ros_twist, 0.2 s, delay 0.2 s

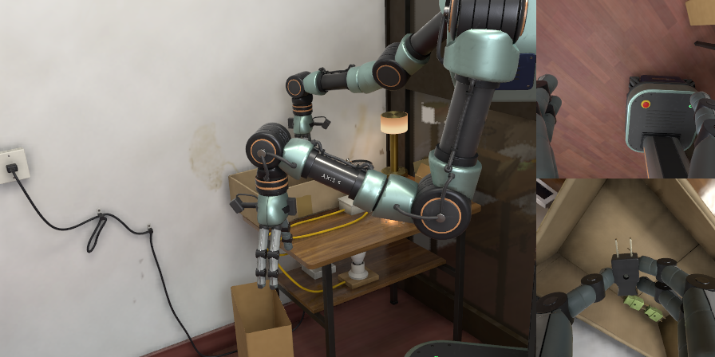R 559 -505 139, 0 0 -100, 0 100 0, 19, tips 0 -18 145, 12 19 146, -12 18 146. L 432 237 201, 0 0 -100, 0 -100 0, 126, tips 0 75 145, 12 -74 147, -12 -74 147. Camera 101 1259 781, 29 -89 -36, -96 -28 -8

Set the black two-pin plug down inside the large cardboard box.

right_twist: {linear: {x: -0.001, y: 0.003, z: -0.097}, angular: {x: 0.00, y: 0.00, z: 0.00}}
right_gripper: {position: 0.005}
right_thumb: {thumb_x: 0.000, thumb_y: 0.000, thumb_z: 0.000}
right_index: {index_x: 0.000, index_y: 0.000, index_z: 0.000}
right_middle: {middle_x: 0.000, middle_y: 0.000, middle_z: 0.000}
left_twist: {linear: {x: -0.003, y: 0.002, z: -0.096}, angular: {x: 0.00, y: 0.00, z: 0.00}}
left_gripper: {position: 0.126}
left_thumb: {thumb_x: 0.000, thumb_y: 0.000, thumb_z: 0.000}
left_index: {index_x: 0.000, index_y: 0.000, index_z: 0.000}
left_middle: {middle_x: 0.000, middle_y: 0.000, middle_z: 0.000}
